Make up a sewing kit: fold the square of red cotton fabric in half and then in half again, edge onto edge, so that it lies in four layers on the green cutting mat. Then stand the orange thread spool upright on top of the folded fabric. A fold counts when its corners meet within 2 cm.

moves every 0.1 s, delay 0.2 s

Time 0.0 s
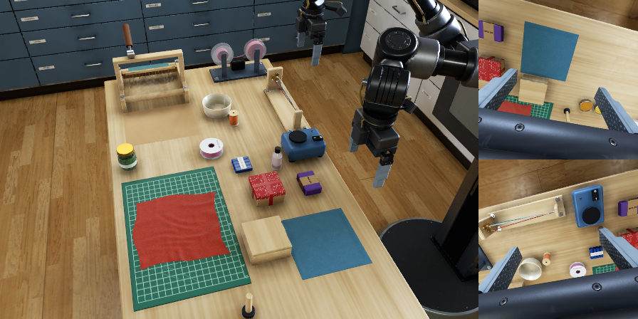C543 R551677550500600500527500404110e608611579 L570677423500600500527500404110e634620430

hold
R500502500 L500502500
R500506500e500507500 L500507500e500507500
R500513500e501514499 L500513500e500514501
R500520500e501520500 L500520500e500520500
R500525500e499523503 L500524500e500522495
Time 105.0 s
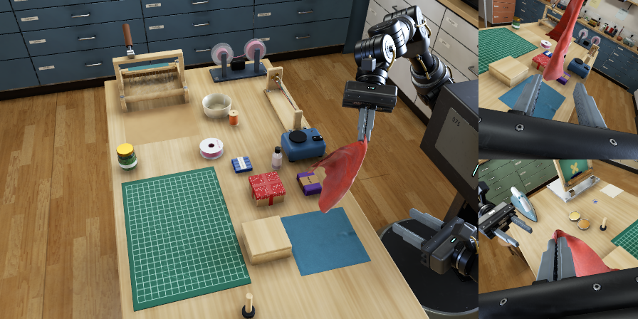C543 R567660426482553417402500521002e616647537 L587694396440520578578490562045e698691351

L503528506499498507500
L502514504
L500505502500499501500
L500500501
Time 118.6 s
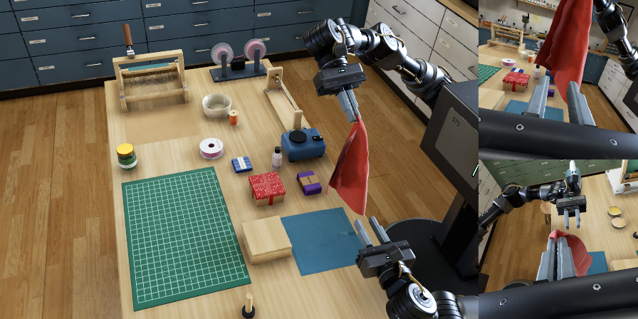C543 R566660445531553421407500464001e599662540 L572703407477497597597500524026e661712357

hold
hold
hold
hold
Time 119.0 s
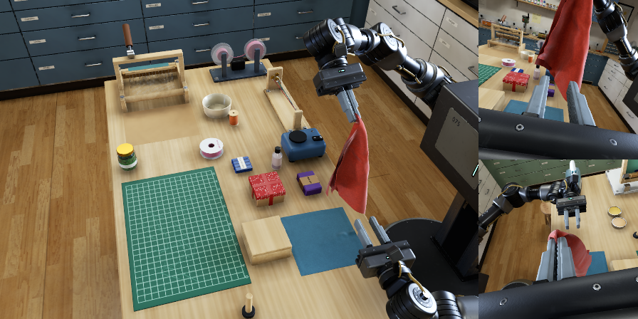C543 R566660445531553421407500464001e599662540 L572703407477497597597500524026e661712357

hold
hold
hold
hold
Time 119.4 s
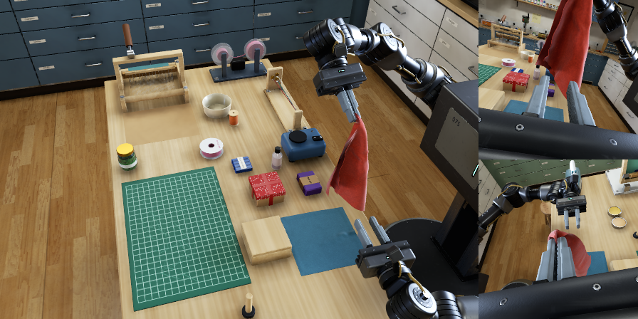C543 R566660445531553421407500464001e599662540 L572703407477497597597500524026e661712357

hold
hold
hold
hold
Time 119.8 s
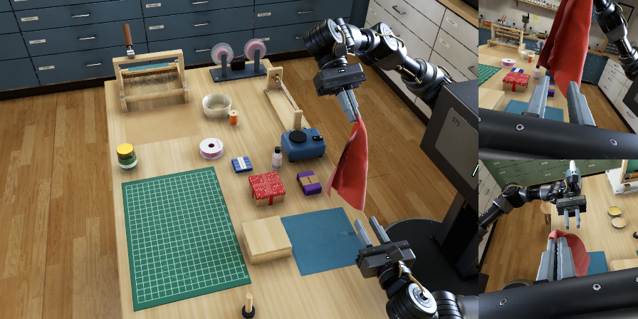C543 R566660445531553421407500464001e599662540 L572703407477497597597500524026e661712357

hold
hold
hold
hold
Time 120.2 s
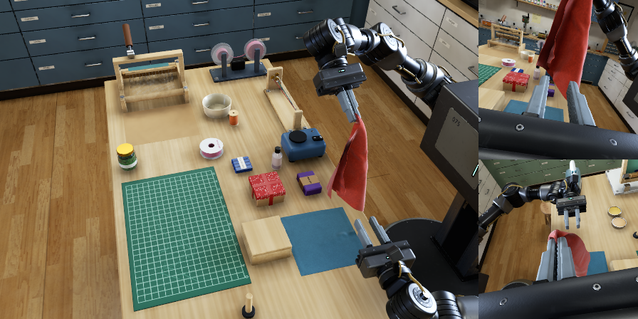C543 R566660445531553421407500464001e599662540 L572703407477497597597500524026e661712357

hold
hold
hold
hold
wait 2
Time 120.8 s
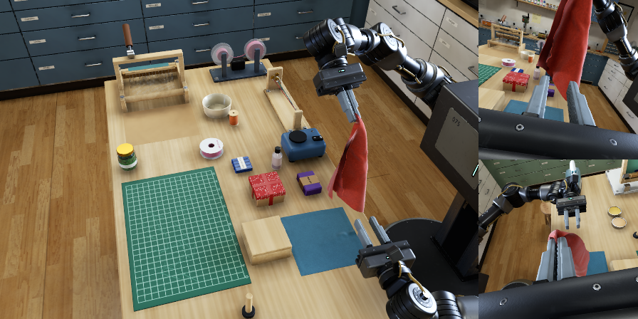C543 R566660445531553421407500464001e599662540 L572703407477497597597500524026e661712357

hold
hold
hold
hold
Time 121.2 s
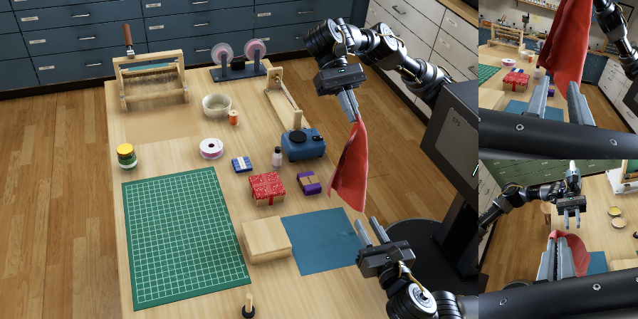C543 R566660445531553421407500464001e599662540 L572703407477497597597500524026e661712357

hold
hold
hold
hold
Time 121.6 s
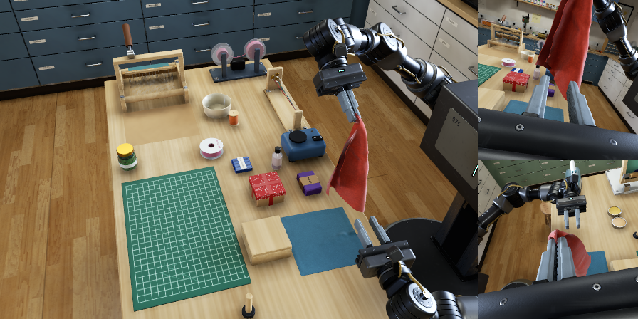C543 R566660445531553421407500464001e599662540 L572703407477497597597500524026e661712357

hold
hold
hold
hold
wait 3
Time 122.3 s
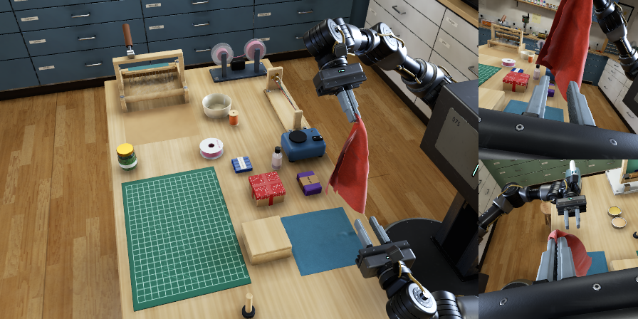C543 R566660445531553421407500464001e599662540 L572703407477497597597500524026e661712357

hold
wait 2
L496499510500499500500
L491498521
L487497532500498500500
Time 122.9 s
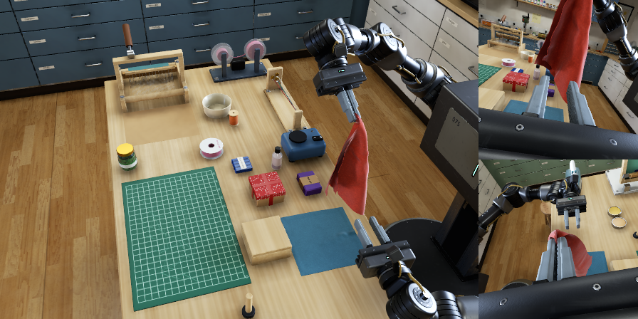C543 R566660445531553421407500464001e599662540 L571703408476496597597500524026e660712357

L485496537500497500500
L488497535
L491499529
L493500524
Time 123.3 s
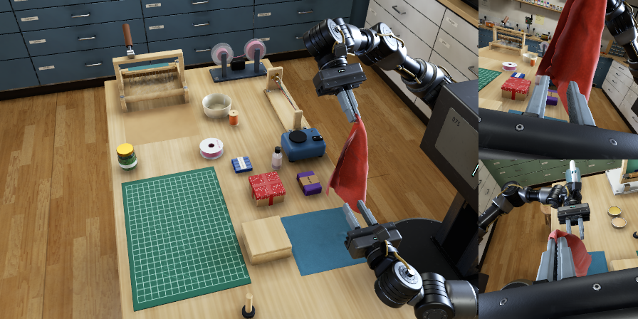C543 R566660445531553421407500464001e599662540 L565702423473496596596500527026e656708360

L494500521
L495500516
L497500511
L499500506
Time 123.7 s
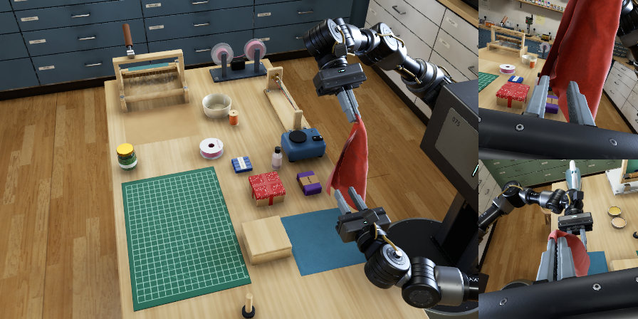C543 R566660445531553421407500464001e599662540 L562702431473496596596500527026e653707362

hold
hold
hold
hold
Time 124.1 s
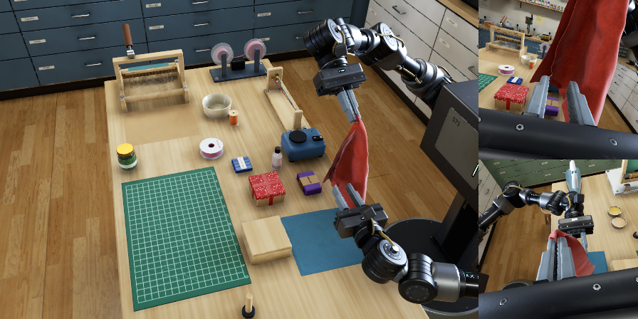C543 R566660445531553421407500464001e599662540 L562702432473496596596500527026e652707363

hold
hold
hold
hold
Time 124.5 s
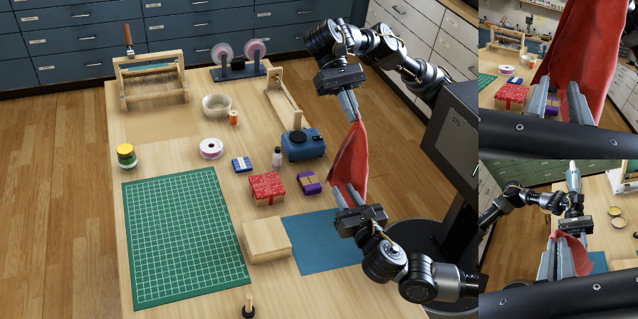C543 R566660445531553421407500464001e599662540 L562702432473496596596500527026e652707363

hold
hold
hold
hold
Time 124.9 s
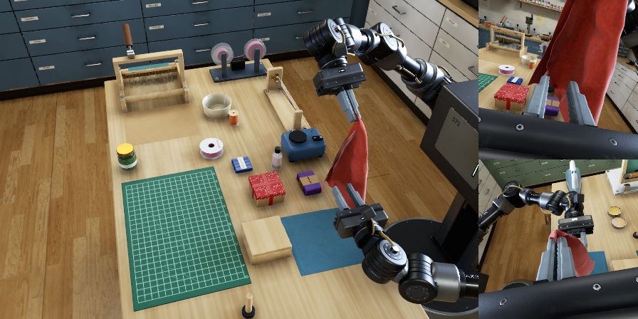C543 R566660445531553421407500464001e599662540 L562702432473496596596500527026e652707363

hold
hold
hold
hold
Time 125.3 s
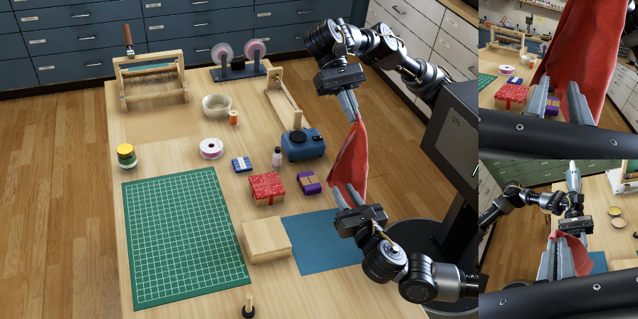C543 R566660445531553421407500464001e599662540 L562702432473496596596500527026e652707363

hold
hold
hold
hold
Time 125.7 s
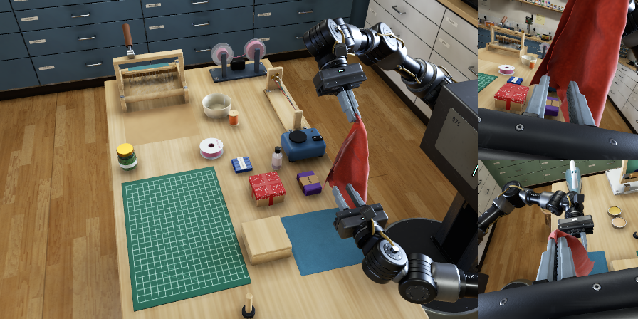C543 R566660445531553421407500464001e599662540 L562702432473496596596500527026e652707363

hold
hold
hold
L501499496
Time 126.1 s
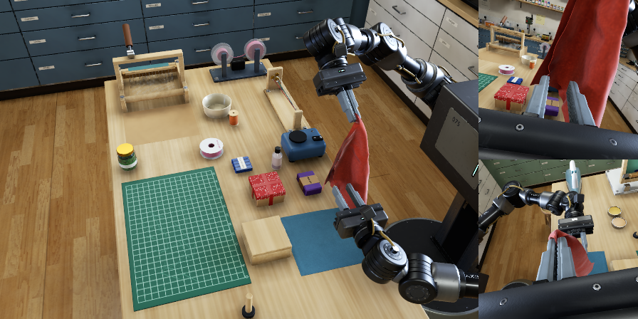C543 R566660445531553421407500464001e599662540 L562702432473496596596500527026e652707363

L502499492
L504500487500501500500
L504500485
L502500487500502500500
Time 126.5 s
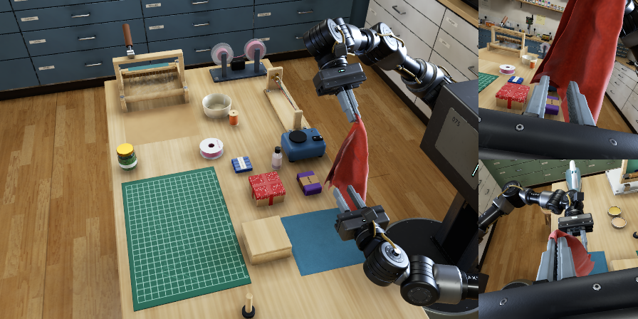C543 R566660445531553421407500464001e599662540 L563702429474497596596500526026e653707362

L499500491500502500500
L496500496500503500500
L495499500500504500500
L494500508500504500500
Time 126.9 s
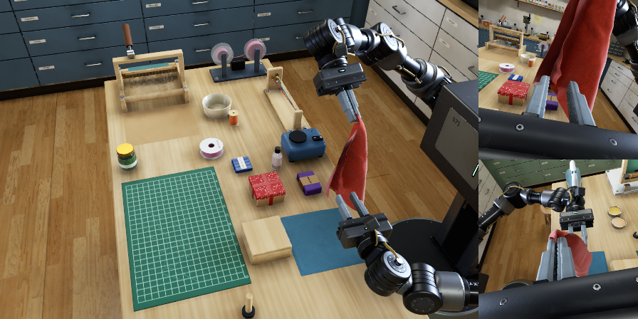C543 R566660445531553421407500464001e599662540 L563702424476496597597500524026e652709363

L495500515500503500500
L496500518500502500500
L497499515
L499499509
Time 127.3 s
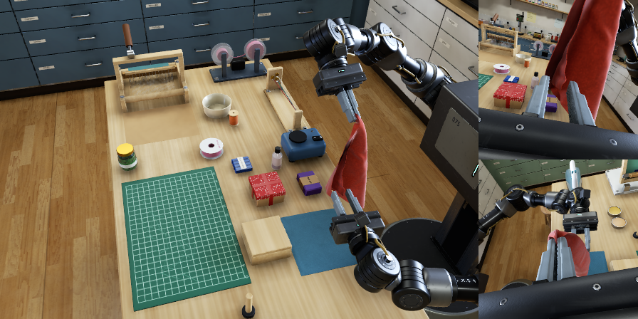C543 R566660445531553421407500464001e599662540 L561702429481497598598500519026e647710366

L500500503
hold
hold
hold
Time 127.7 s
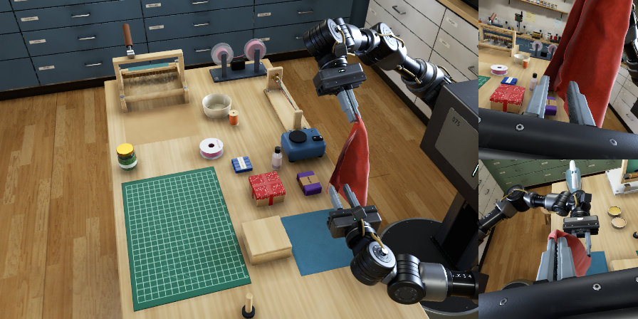C543 R566660445531553421407500464001e599662540 L560702432481497598598500519026e646710367

hold
hold
hold
hold
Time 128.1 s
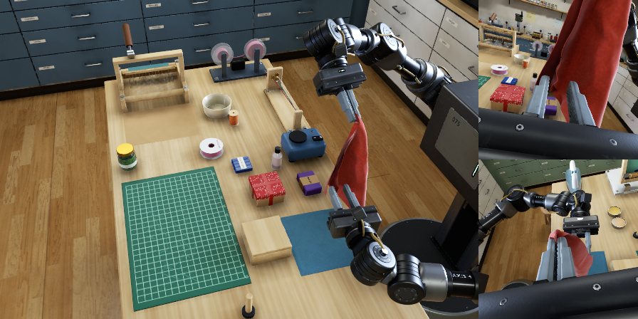C543 R566660445531553421407500464001e599662540 L560702432481497598598500519026e646710367

hold
hold
hold
hold
